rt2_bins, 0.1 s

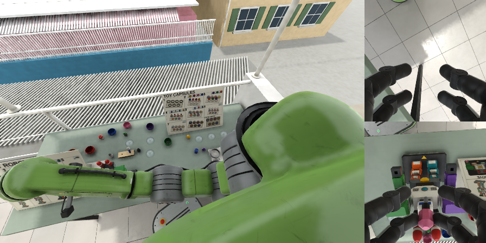R 359 185 296, 15 -6 -99, 40 92 1, 31, tips 18 -24 147, 18 23 146, -18 15 144, -18 -14 144. L 257 519 141, 0 0 -100, -62 78 0, 32, tips 18 24 147, 18 -24 147, -18 -24 146, -18 24 147. Base. Camera 92 -36 847, 48 -32 -82, -55 -84 0

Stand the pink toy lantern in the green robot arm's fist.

0 121 117 113 128 128 110 192 128 128 128 128 128 128 128 128 128 128 128 128 128 128 128 128 128 128 191 128 128 128 128 128 128 128 128 128 128 128 128 128 128 128
